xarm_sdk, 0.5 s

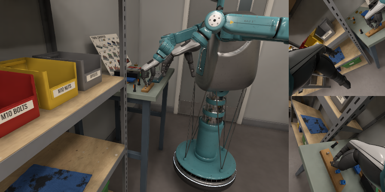R 459 174 890, 0 0 -100, 95 30 0, 0, tips 15 37 124, 16 55 125, 7 44 65. L 319 449 1023, 0 0 -100, -100 0 0, 96, tips 15 12 123, 21 -106 124, 4 -106 125. Base. Camera 403 1172 1210, 7 -92 -37, -100 -8 3
right.set_servo_cartesian([458.7, 174.2, 890.1, -179.9, 0.1, 107.5])
right.set_gripper_position(0)
right.move_thumb(15.2, 37.3, 124.0)
right.move_index(16.2, 55.4, 125.0)
right.move_middle(6.7, 44.1, 65.5)
left.set_servo_cartesian([318.6, 449.4, 1023.4, 180.0, 0.0, -89.8])
left.set_gripper_position(850)
left.move_thumb(15.2, 12.0, 123.1)
left.move_index(21.2, -105.7, 124.2)
left.move_middle(4.1, -106.2, 125.3)
base.move(0.0, 0.0, 0.0)

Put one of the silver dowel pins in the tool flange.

right.set_servo_cartesian([459.0, 174.3, 912.8, -179.9, 0.1, 107.5])
right.set_gripper_position(3)
right.move_thumb(15.7, 42.3, 122.5)
right.move_index(16.6, 50.5, 123.2)
right.move_middle(6.6, 44.0, 66.0)
base.move(0.0, 0.1, 0.0)
